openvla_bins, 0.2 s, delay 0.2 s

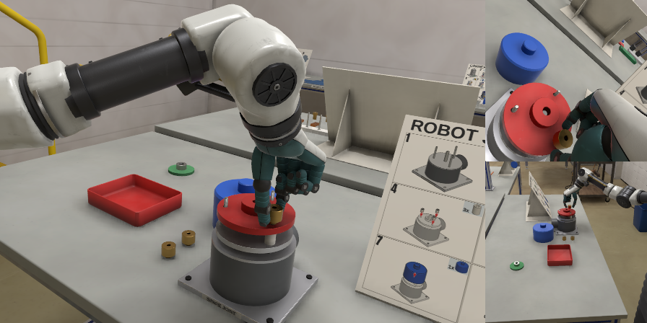R 42 65 530, -8 94 32, 52 -23 82, 17, tips 15 24 124, 15 69 125, 7 43 70, -10 41 61, -22 40 56. Base. Camera 387, 8 -94 -33

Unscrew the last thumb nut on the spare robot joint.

127 128 128 125 179 146 47 128 128 128 128 128 128 128 128 129 128 128 129 128 128 128 128 128 128
